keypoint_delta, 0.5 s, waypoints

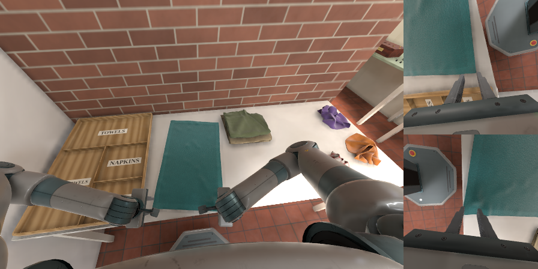R 86 733 172, 0 97 23, 1 -23 97, 38. L -240 735 176, 0 96 29, -1 29 -96, 38. Base. Head -7 51. Camera 1573, 0 77 63, 100 0 0

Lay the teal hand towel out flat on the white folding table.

R501460514499498468500513470 L499457529499499454501520458 B500500500
